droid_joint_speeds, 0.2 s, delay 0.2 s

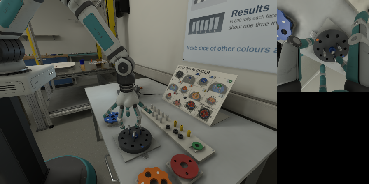R joints 22 42 104 0 33 75, 547 -197 100, 0 0 -100, -12 -99 0, 84, tips 0 -51 147, 109 -35 133, 29 40 147, -29 40 147, -112 -36 130. Torso joints 671. Base. Camera 464 -688 436, 24 90 -37, 96 -27 -3

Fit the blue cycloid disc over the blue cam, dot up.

[-0.14, -0.10, 0.20, -0.02, -0.11, -0.20, 0.25, 0.000, -0.032, 0.001, 0.007, 0.000, -0.007, 0.020, 0.026, 0.001, -0.018, 0.026, 0.001, 0.000, 0.000, 0.000, 0.000, 0.000, 0.000, 0.00]
